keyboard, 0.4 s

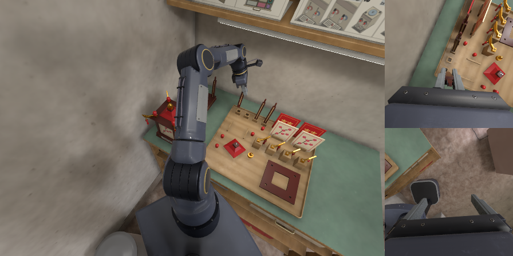R 545 376 -308, 0 100 0, 47 0 -88, 110. L 281 600 657, 41 91 -10, -24 0 -97, 16. Base. Head 62 55. Camera 793, 0 82 57, 100 0 0

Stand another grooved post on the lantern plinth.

L> a56 r18 w20 q16 x15
